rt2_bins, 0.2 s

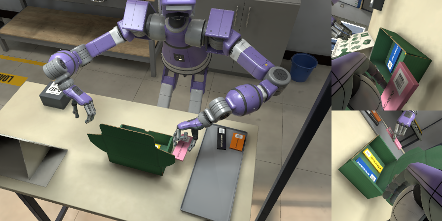R 542 -280 990, 35 -1 -94, 2 100 0, 43, tips 15 18 124, 21 75 125, 4 76 125, -12 76 122. L 529 140 920, 57 -9 -82, 12 99 -2, 29, tips 13 -17 124, 15 -77 125, 7 -45 63, -11 -43 56. Base. Camera 1225 286 1916, -64 -20 -74, -28 96 -2

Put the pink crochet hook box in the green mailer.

0 128 128 128 128 128 128 141 128 128 128 128 128 128 128 128 128 128 128 128 131 97 128 127 129 139 218 128 128 128 128 128 128 128 128 128 128 128 128 128 128 128
